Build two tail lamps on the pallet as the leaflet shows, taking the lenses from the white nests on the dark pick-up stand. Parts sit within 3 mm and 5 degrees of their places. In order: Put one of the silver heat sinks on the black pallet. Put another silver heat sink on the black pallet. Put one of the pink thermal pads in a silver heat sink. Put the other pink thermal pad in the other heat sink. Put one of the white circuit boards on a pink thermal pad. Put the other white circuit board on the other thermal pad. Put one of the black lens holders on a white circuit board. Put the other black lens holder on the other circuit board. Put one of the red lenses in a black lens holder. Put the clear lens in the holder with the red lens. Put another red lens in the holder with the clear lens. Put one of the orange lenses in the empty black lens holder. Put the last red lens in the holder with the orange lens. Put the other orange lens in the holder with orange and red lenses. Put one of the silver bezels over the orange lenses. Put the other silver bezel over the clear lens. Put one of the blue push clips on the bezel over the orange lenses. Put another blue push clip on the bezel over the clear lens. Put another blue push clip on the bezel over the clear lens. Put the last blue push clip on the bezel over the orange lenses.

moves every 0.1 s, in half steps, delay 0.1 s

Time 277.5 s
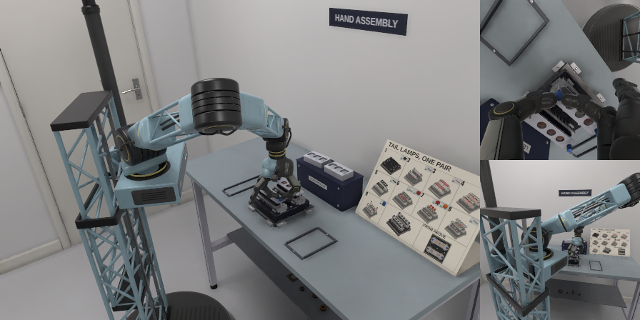C526 R513702574500600500403500525006t500483658i530603672m500512660r470603672e474574481

hold
Rt500498500m500502500
Rt500497500i500507496m500505500r500507496
Rt500496500i500514491m500506500r500513492
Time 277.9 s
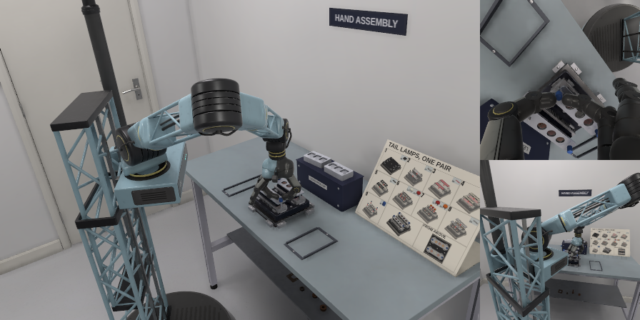C526 R513702574500600500403500525009t500481658i530603672m500514660r470603672e474574481

Ri500515490m500505500r500517489
Ri500513490r500513491
Ri500509493r500509493
Ri500506495r500504496
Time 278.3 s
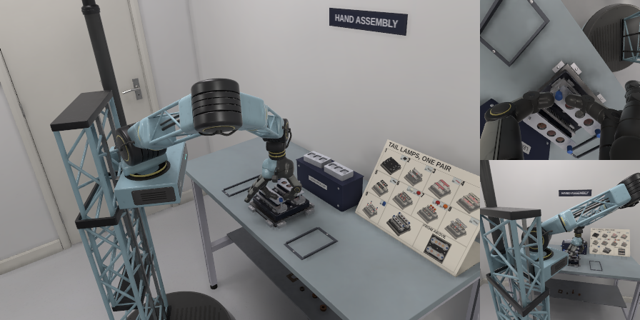C526 R513702574500600500403500525017t500478658i530620661m500519660r470621660e474574481

R500494500
R500488502r500502498
R502478502i500501499r500505496
R504470506
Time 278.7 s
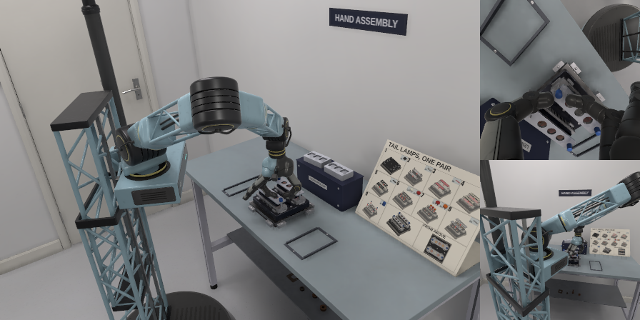C526 R513700574500600500403500525018t500478658i530624657m500519660r470621661e474573481

R511466519500504500500r500503497e499486510
R522466535502508500500e515492519
R537472558502512498500e536496534
R548478573502516498500e554500549
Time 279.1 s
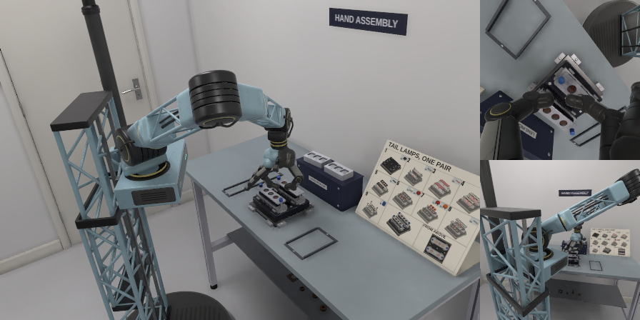C526 R516693579500600501404500529018t500478658i530625657m500519660r470624657e474570483

R554484585504516498500e561506559
R557486589504518498500e561508563
R557486589504518498500e559508565
R557486589504518498500e555508567
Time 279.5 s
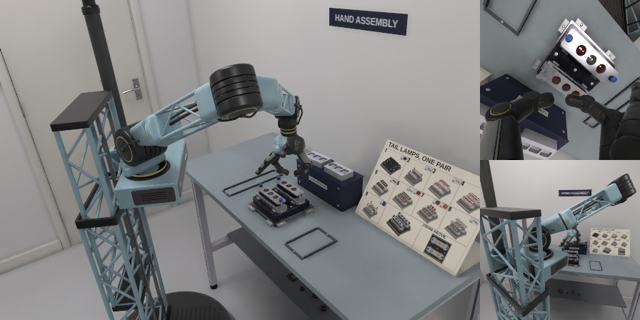C526 R528690598501600503409500542018t500478658i530625657m500519660r470625657e487571496

R557486589506518496500e551508567
R557486591506518496500e548510571
R557486589504518496500e544510570
R557488591504518496500e542512572
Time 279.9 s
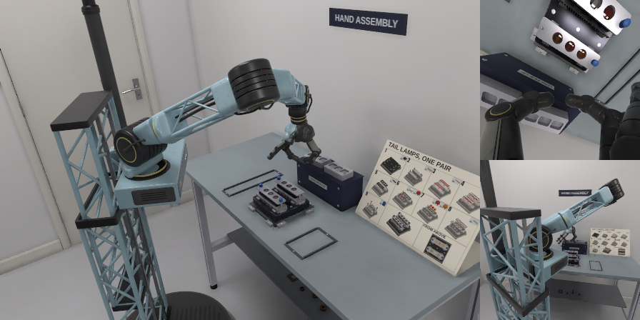C526 R540687617503600506416499554018t500478658i530625657m500519660r470625657e498573511

R557492589504518494500e540512574
R557496589504518494500e540516576
R556508587504518496500e538522576
R554522585504518496500e538528578
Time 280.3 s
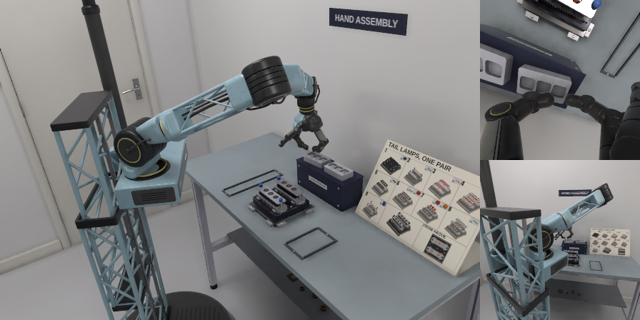C526 R552686637506600507424500565018t500478658i530625657m500519660r470625657e507576528

R552538579504516494500e536536576
R550550575504516494500e534544574
R546562571502514494500e532552572
R545568566502514494500
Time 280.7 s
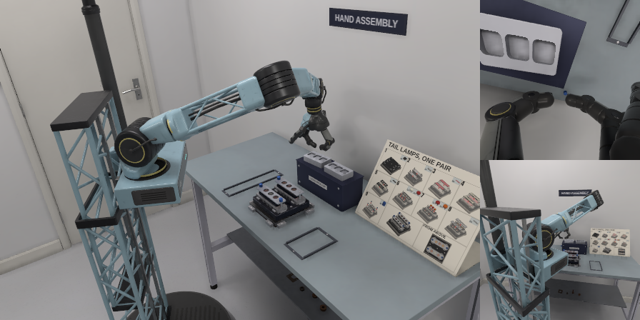C526 R563695654508599508433499574018t500478658i530625657m500519660r470625657e515584545

R541574562502512494500
R537572558504512496500
R530564546504510496500e516550547
R522552531502506496500e510540535
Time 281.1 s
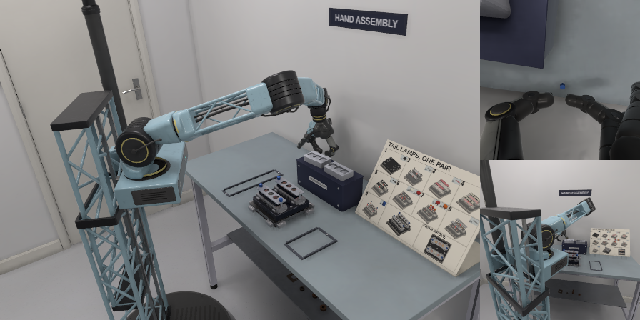C526 R571710668511599509440499580018t500478658i530625657m500519660r470625657e520596561

R511534517e507528520
R506520504
hold
R500502498500502498500
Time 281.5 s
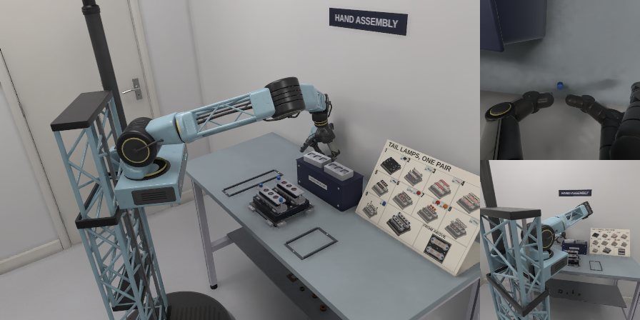C526 R574717671512599509442500581018t500478658i530625657m500519660r470625657e522603567

hold
hold
hold
R500504502
R500510504
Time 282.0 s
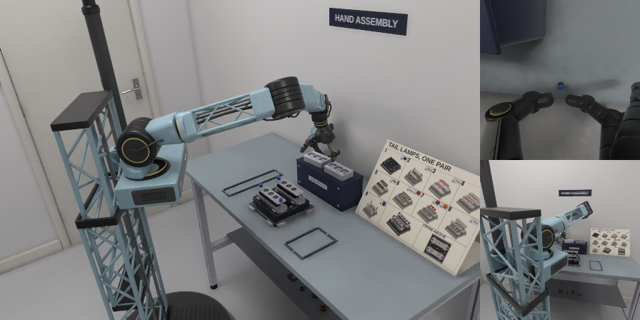C526 R573717671513599509442500582018t500478658i530625657m500519660r470625657e522603567

R500520504
R500524502
R500526502
R500524500
